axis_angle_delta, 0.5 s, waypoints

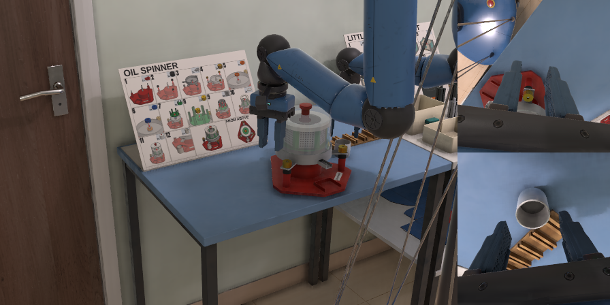R 364 -228 77, 6 -10 -99, 86 50 0, 62. L 337 172 183, 0 0 -100, 99 17 0, 32. Base. Camera -423 1219 749, 59 -69 -42, -76 -65 -1

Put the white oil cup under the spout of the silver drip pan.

right position: 0.0 0.0 -4.5; rotation: -0.65 -0.24 -0.72 0.3
left position: 0.0 0.0 0.0
base: 0.0 0.0 0.0
